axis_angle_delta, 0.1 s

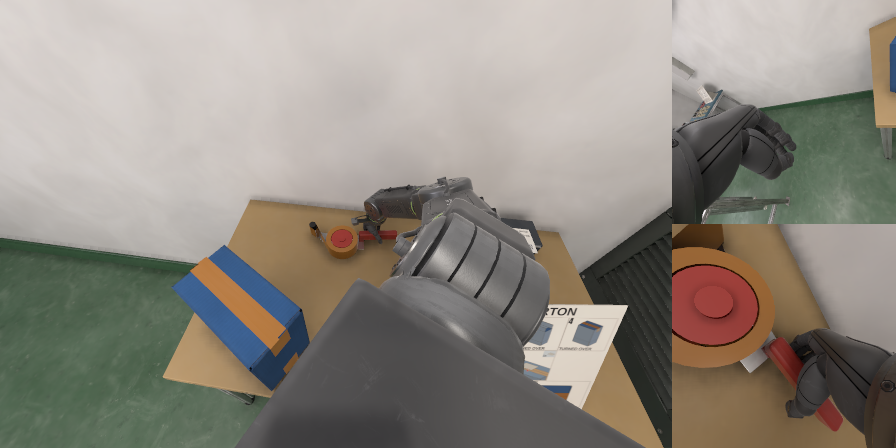R 319 -599 28, -33 24 -91, 64 -66 -40, 41, tips -14 13 98, 18 64 100, 4 69 102, -10 69 101, -20 61 92. L 520 296 402, 0 0 -100, -94 34 0, 0, tips 10 -30 101, 19 -42 105, 3 -41 105, -10 -42 102, -24 -43 92. Base. Head -55 50. Camera 97 -64 791, 37 -53 -77, -82 -57 0

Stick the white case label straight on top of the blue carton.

right position: 0.0 0.0 0.0; rotation: -0.58 -0.81 -0.04 0.1; gripper: 4.4; thumb: 0.0 0.0 0.0; index: 0.0 0.2 0.2; middle: -0.1 0.4 0.2; ring: 0.0 0.4 0.2; little: -0.1 0.4 0.1
left position: 0.0 0.0 0.0; gripper: 0.3; thumb: -0.1 0.3 0.1; index: 0.0 -0.1 0.0; middle: 0.0 -0.1 0.0; little: 0.0 0.0 0.0
